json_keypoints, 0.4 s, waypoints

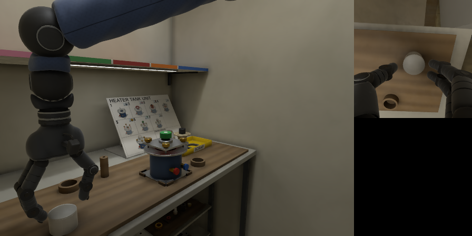R 851 159 78, 0 0 -100, 0 100 0, 71, tips 0 -48 177, 15 46 178, -15 46 178. Base. Camera 369 310 344, 66 -73 -17, -74 -67 1
{"arm": {"points": [850.2, 159.1, 198.2, 850.5, 113.9, 78.1, 850.7, 204.9, 78.3], "thumb": [0.0, -47.7, 176.7], "index": [15.2, 45.9, 177.8], "middle": [-15.2, 45.8, 178.4]}, "base": [0.0, 0.0, 0.000]}

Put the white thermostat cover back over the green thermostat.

{"arm": {"points": [848.3, 158.7, 169.3, 848.6, 113.4, 49.1, 848.9, 204.8, 49.4], "thumb": [0.0, -47.4, 176.7], "index": [15.2, 46.8, 177.8]}}
